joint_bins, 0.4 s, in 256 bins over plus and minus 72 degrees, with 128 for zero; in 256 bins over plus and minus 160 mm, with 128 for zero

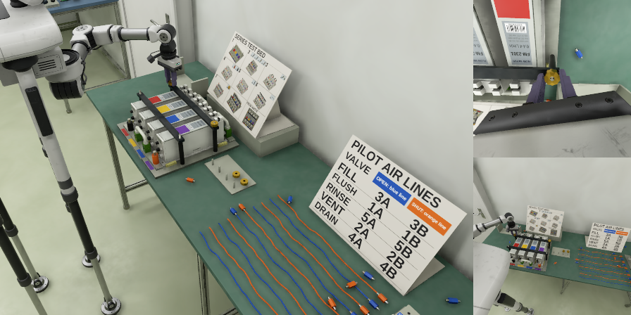R joints -68 92 83 113 85 96 120, 683 95 152, -1 0 -100, -27 96 0, 28. Torso joints 686. Base. Camera 53 -1466 1082, 41 65 -64, 85 -53 1

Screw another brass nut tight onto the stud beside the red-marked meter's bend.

128 128 128 128 128 128 131 98 128 128 128 128
